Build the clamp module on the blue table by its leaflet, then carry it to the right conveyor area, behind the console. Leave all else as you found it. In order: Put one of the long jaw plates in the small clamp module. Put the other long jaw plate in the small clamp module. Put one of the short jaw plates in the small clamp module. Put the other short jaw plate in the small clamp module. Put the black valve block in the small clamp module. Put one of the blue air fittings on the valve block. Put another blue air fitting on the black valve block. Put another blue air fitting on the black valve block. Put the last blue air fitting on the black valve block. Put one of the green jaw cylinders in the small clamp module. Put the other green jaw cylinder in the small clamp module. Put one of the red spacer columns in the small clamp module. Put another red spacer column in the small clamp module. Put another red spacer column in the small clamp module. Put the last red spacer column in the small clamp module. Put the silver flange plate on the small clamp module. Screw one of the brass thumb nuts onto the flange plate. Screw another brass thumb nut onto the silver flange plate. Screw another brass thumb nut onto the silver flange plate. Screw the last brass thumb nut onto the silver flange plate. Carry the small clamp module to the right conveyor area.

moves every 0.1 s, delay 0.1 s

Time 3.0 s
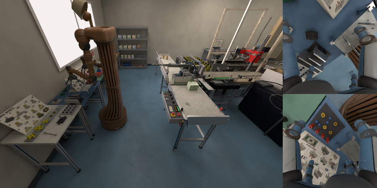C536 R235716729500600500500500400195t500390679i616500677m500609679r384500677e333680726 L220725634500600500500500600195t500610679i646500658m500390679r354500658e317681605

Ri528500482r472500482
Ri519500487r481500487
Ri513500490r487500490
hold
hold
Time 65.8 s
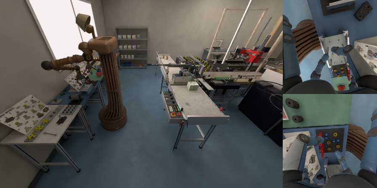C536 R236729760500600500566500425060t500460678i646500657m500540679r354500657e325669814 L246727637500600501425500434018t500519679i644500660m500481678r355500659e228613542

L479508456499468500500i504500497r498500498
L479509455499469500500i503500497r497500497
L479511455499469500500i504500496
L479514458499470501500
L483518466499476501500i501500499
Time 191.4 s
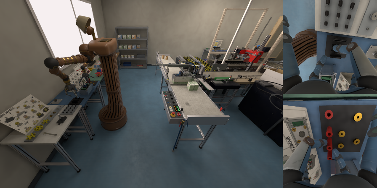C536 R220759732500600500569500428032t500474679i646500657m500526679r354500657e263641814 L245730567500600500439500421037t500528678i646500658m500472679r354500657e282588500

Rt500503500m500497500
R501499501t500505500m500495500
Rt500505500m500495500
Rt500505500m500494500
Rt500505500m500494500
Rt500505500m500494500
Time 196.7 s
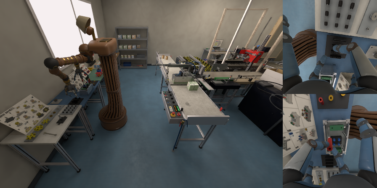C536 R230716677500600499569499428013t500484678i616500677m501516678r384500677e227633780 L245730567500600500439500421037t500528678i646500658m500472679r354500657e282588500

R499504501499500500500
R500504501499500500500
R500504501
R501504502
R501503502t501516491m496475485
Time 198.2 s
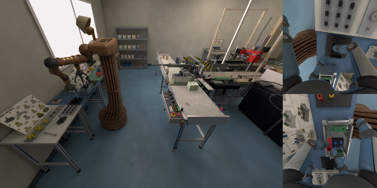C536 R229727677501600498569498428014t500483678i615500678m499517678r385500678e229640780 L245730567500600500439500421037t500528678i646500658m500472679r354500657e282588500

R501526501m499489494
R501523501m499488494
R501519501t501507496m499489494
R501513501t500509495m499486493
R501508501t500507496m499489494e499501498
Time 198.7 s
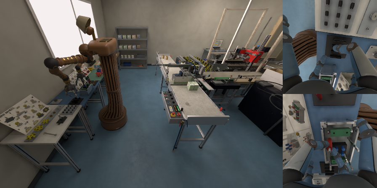C536 R229740677501600498569498428014t500483678i615500678m499517678r385500677e231647779 L245730567500600500439500421037t500528678i646500658m500472679r354500657e282588500

R501503501
hold
Rt500509495m499486492
Rt500507496m499489494
Rt500505497m499492496
Rt500502499m500497499
R501499500t500499500m500501500
Rt500499500m500501500
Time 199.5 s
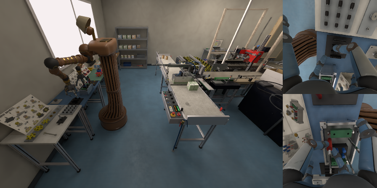C536 R229741677500600498569498428016t500482678i615500678m500518679r385500677e231646779 L245730567500600500439500421037t500528678i646500658m500472679r354500657e282588500

R501497501t500498500m500502500
R501487501t500498500m500502500
R501476502t500495500i506500497m500506500r494500497
R500469509t500495500i517500491m500506500r483500491
R498469519i520500489r480500489
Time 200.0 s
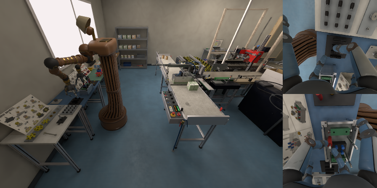C536 R229732678500600498569499428027t500477678i622500674m500523679r378500674e231641782 L245730567500600500439500421037t500528678i646500658m500472679r354500657e282588500

R495486537i518500488r482500488
R493507553t500499500i512500491r488500491
R493518559i509500492r490500492
R493521558501500500500i507500494r493500494e532489538
R493522557i505500496r496500496
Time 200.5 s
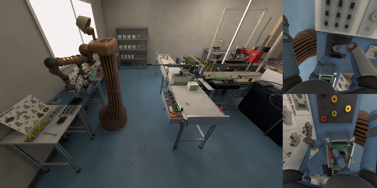C536 R225735705500600498570499428031t500475678i643500660m500525679r355500659e246634803 L245729567500600500439500421037t500528678i646500658m500472679r354500657e282588500

R492522557
R492522556r495500496
R493521555r495500496
R494519550501500500500
R495516542
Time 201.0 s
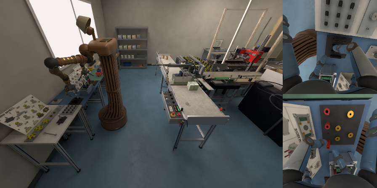C536 R221747735501600499570499428031t500475678i646500658m500525679r355500658e264630818 L245729567500600500439500421037t500528678i646500658m500472679r354500657e282588500

R496513530
R498510520
R500505509
hold
hold
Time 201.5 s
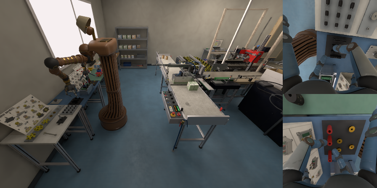C536 R220752745501600499570499428031t500475678i646500658m500525679r354500658e269630821 L245730567500600500439500421037t500528678i646500658m500472679r354500657e282588500

hold
hold
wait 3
R501508501
R501515502
R501516501500500501500
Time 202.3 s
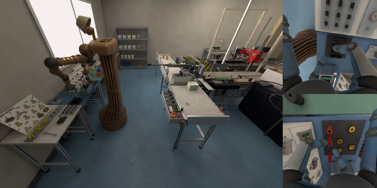C536 R220754745501600500570499428031t500475678i646500658m500525679r354500658e269632820 L245730567500600500439500421037t500528678i646500658m500472679r354500657e282588500

R501514500
R501508500
hold
hold
hold
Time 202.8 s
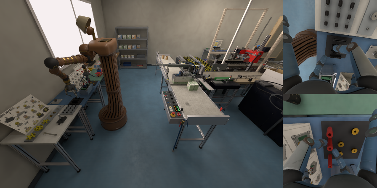C536 R220759745500600500570500428031t500475678i646500658m500525679r354500658e269635820 L245730567500600500439500421037t500528678i646500658m500472679r354500657e282588500

hold
Rt500504501m500495500
hold
Rt500505500m500495500
Rt500506500m500495500
Rt500505500m500495500
Rt500505500m500494500
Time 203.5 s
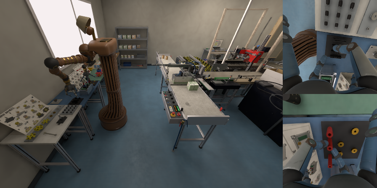C536 R220759745500600500570500428018t500481679i646500658m500519679r354500658e269635820 L245730567500600500439500421037t500528678i646500658m500472679r354500657e282588500

Rt500504498m500494497
Rt500510493i497500503m500485490r503500503
Rt500517489i493500506m500476483r507500506
Rt500518489i491500508m500474483r508500506
Ri492500506r508500506
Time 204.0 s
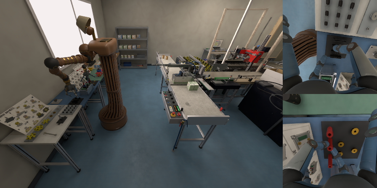C536 R220759745500600500570500428014t500483678i642500662m500517678r358500662e269635820 L245730567500600500439500421037t500528678i646500658m500472679r354500657e282588500

Ri492500506m500476485r508500506
Ri493500505r508500505
Rm498476485r508500505
Rr508500505
Rt500516490i501500499m496476485r508500505
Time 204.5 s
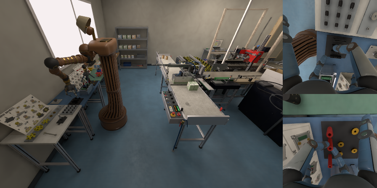C536 R220759745500600500570500428013t500484678i628500672m502517678r371500670e269635820 L245730567500600500439500421037t500528678i646500658m500472679r354500657e282588500

R501494500r509500505
R501486500
R502477497r505500502
R504469492r504500502e493481500
R509467480
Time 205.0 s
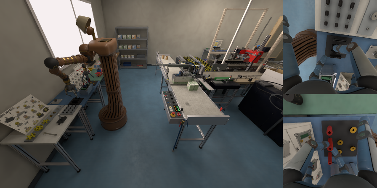C536 R220752744500600500570500428013t500484678i624500674m502517678r382500676e268629821 L245729567500600500439500421037t500528678i646500658m500472679r354500657e282588500

R514471464
R518475453
R519477448t501516490m495476484r501500500
R519479448
R519479448
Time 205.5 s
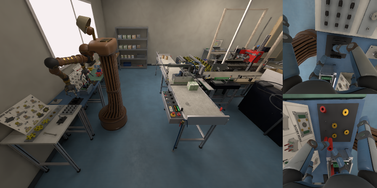C536 R228737721499600500570500428013t500484678i624500674m501517678r384500677e256630813 L245730567500600500439500421037t500528678i646500658m500472679r354500657e282588500

R520479448500500499500
R520479449
R519479449
R520479448
R519479449e464507450
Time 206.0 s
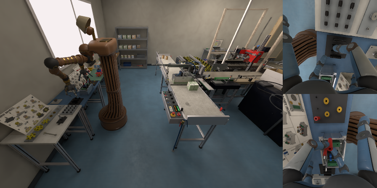C536 R238725692500600500569500428013t500484678i624500674m500517678r384500677e236637791 L245730567500600500439500421037t500528678i646500658m500472679r354500657e282588500

R520479449
R520479449
R520480450
R518483454
R515487460
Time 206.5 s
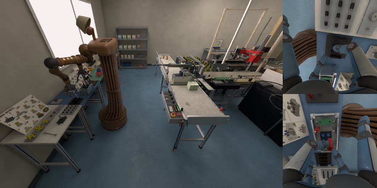C536 R249714663500600500569500428013t500484678i624500674m500517678r384500677e220641760 L245730567500600500439500421037t500528678i646500658m500472679r354500657e282588500

R512496472
R507509486
R502512497
R501506502
hold
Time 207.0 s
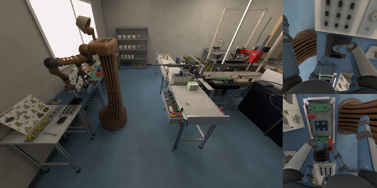C536 R252715652500600500569500428013t500484678i624500674m500517678r384500677e218644750 L245730567500600500439500421037t500528678i646500658m500472679r354500657e282588500

hold
hold
hold
hold
hold
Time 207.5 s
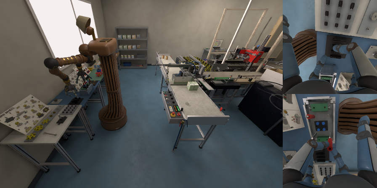C536 R252715652500600500569500428013t500484678i624500674m500517678r384500677e218644750 L245730567500600500439500421037t500528678i646500658m500472679r354500657e282588500

hold
Rt501517490m496476485
R501500501500500501500
R502502500t501517490
R502504500501500501500t501517490
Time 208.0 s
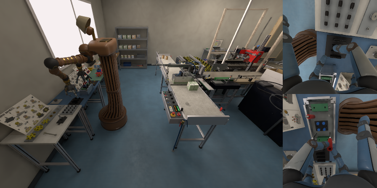C536 R252716652499600500569500428013t500484678i624500674m499517678r384500677e218644750 L245730567500600500439500421037t500528678i646500658m500472679r354500657e282588500

R501504501t501517490
R501504502500500501500
R501504502
R501504501
R501504501t501517490m499477486
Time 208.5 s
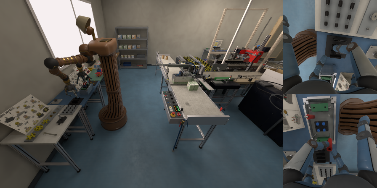C536 R252718652498600501570502428013t500484678i624500674m498516678r384500677e218645749 L245730567500600500439500421037t500528678i646500658m500472679r354500657e282588500

hold
R501500501
R501500501
hold
hold
R501502501
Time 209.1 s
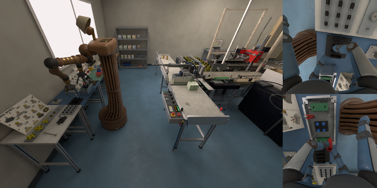C536 R252719652498600501570502428013t500484678i624500674m498517678r384500677e218646749 L245730567500600500439500421037t500528678i646500658m500472679r354500657e282588500

R501506501
R501510501
R501513501e501503500
R501518501t501517490m500476486
R501523501
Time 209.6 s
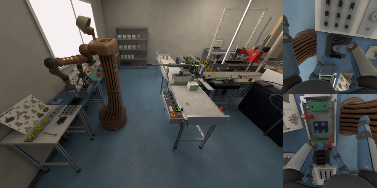C536 R252726652498600501570502428013t500484678i624500674m499517678r384500677e219648749 L245730567500600500439500421037t500528678i646500658m500472679r354500657e282588500

R501525501
R502525501
R501523501
R501520501
R501514501t501517490m497476485
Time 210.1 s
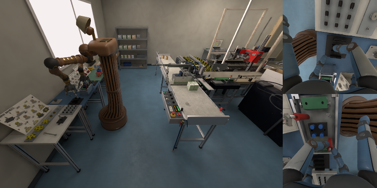C536 R252740652499600501570502428013t500484678i624500674m500517678r384500677e222655749 L245730567500600500439500421037t500528678i646500658m500472679r354500657e282588500

R501508501
hold
hold
Rt501513492i504500498m498482489
R501500501t500504498i502500499m499494497
R501499501t500499500i499500500m500501500
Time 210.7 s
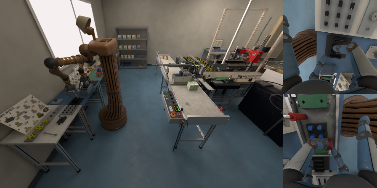C536 R252742652498600501569502428013t500484678i625500673m500517678r384500677e223656750 L245730567500600500439500421037t500528678i646500658m500472679r354500657e282588500

R501497501t500499500i498500501m500501500
R501489501t500498500m500501500
R501478501t500498499i497500502m500502499
R501467501t500494500i505500497m500506500r491500496e492483499
R500462505t500494500i514500491m500507500r483500491
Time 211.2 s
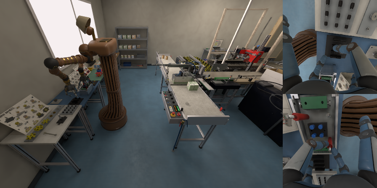C536 R252735652498600500569502428019t500481678i623500675m500519678r384500677e221651750 L245730567500600500439500421037t500528678i646500658m500472679r354500657e282588500

R495468522t500495501i511500493r483500490
R489480540i514500490r484500489
R485495552r486500489
R484506556i508500493r489500492
R484512555i506500494r493500495
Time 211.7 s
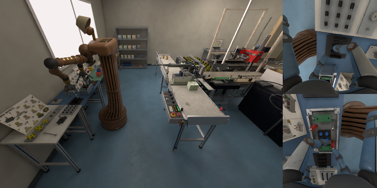C536 R247724670498600500570501428031t500475679i640500662m500526678r360500662e226642774 L245730567500600500439500421037t500528678i646500658m500472679r354500657e282588500

R484515553r497500498e527483553
R484515552r499500499
R484515553i502500499
R485516553500501499500
R484516554
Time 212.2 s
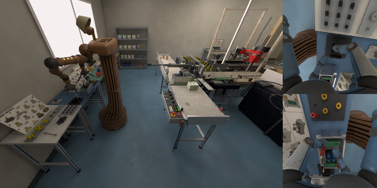C536 R237733700499600500570501428031t500475679i647500657m500526678r355500659e244633802 L245730567500600500439500421037t500528678i646500658m500472679r354500657e282588500

R484516554500500500500r498500498
R484516554
R485516553
R485515552r497500497
R485515552
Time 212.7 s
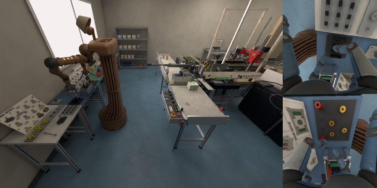C536 R228742730500600500570500428031t500475679i646500657m500526678r356500660e262625818 L245730567500600500439500421037t500528678i646500658m500472679r354500657e282588500

R485515550
R487513544
R489511537
R492509527
R496508517
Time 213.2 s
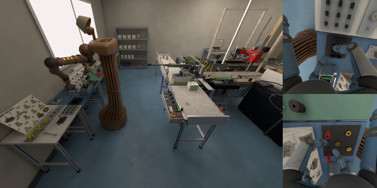C536 R221750754500600500570500428031t500475679i646500657m500526678r356500660e272621824 L245729567500600500439500421037t500528678i646500658m500472679r354500657e282588500

R498504508
hold
R501499500
hold
hold
hold
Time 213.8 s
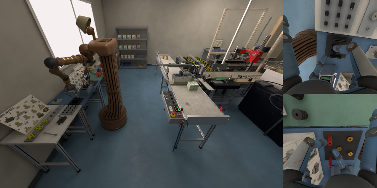C536 R220751757499600500569501428031t500475679i646500657m500526678r356500660e273621824 L245730567500600500439500421037t500528678i646500658m500472679r354500657e282588500

R501500499
hold
R501499499
hold
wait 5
R501508501500500499500
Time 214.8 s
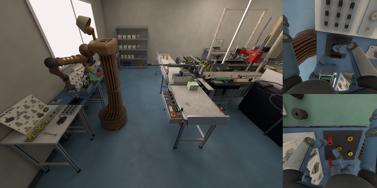C536 R220751757499600500569501428031t500475679i646500657m500526678r356500660e272621824 L245730567500600500439500421037t500528678i646500658m500472679r354500657e282588500

R501515502e493509495
R501516502
R501513501
R501508500
R502502500
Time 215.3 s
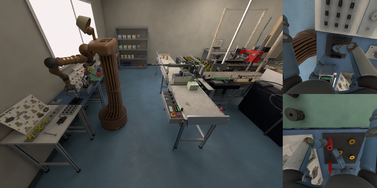C536 R220759757500600500569500428031t500475679i646500657m500526678r356500660e271626823 L245730567500600500439500421037t500528678i646500658m500472679r354500657e282588500

hold
hold
Rt500503500m500498501r498500498
Rt500506500m500496501
Rm500495500
Rt500506500m500494500r497500497
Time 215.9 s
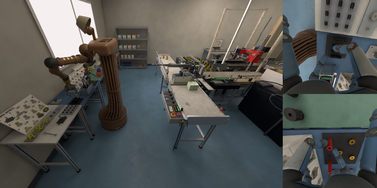C536 R220759758500600500569500428025t500479679i646500657m500524680r357500661e271626823 L245730567500600500439500421037t500528678i646500658m500472679r354500657e282588500

Rt500506500m500494500
Rt500506500m500494500
Rt500502499m500497498
Rt500508495i498500502m500487493r498500498
Rt500514490i494500505m500478486r501500501
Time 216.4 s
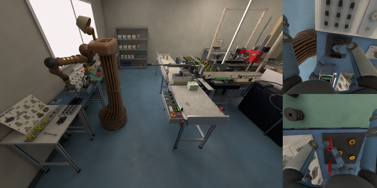C536 R220759758500600500569500428016t500483680i646500658m500519680r358500661e271626823 L245729567500600500439500421037t500528678i646500658m500472679r354500657e282588500

Rt500518488i490500508m500473482r505500504
Rr507500505
Rt500515492i492500506m500477486r508500506
Rt500509495i492500506m499485492r508500506
Rt500507496i492500505m499488494r508500505
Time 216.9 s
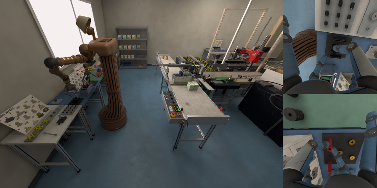C536 R220759758500600500569500428013t500485678i635500667m501517678r367500668e271626823 L245729567500600500439500421037t500528678i646500658m500472679r354500657e282588500

Rt500508496i492500505r504500503
Ri493500504
R501498500i493500504r502500501
R501490500i494500503r500500499
R501480500
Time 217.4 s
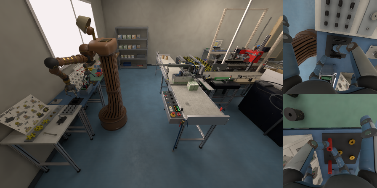C536 R220758758500600500569500428014t500484679i623500674m500518679r375500673e271625823 L245730567500600500439500421037t500528678i646500658m500472679r354500657e282588500

R501469500i496500502
R501460498
R502457484500501500500t500510495i497500501m500487493
R504458467t500511494m500484491
R506465454500502499500t500513492i498500501m500481489e474489487
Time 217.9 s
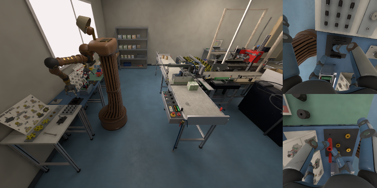C536 R220739753500600500569501427014t500484679i617500676m500518679r377500675e271612824 L245729567500600500439500421037t500528678i646500658m500472679r354500657e282588500

R506472447500503499500t500515491m500479487e465496480
R506478443500503499500t500516491m500476486
R507480443t500517490m500474484
R507481443499502500500
R507483442499503500500i499500500
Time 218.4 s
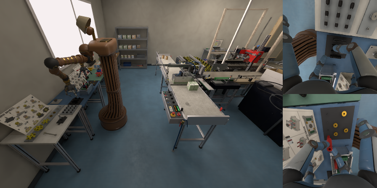C536 R223724723500600501565500424013t500485678i616500677m500517679r377500675e251614812 L245730567500600500439500421037t500528678i646500658m500472679r354500657e282588500

R508483442500503500500e457508460
R507482443500502500500e458505456
R507483443500502500500e461506455
R507483443499503500500e464506451
R507483443499503500500
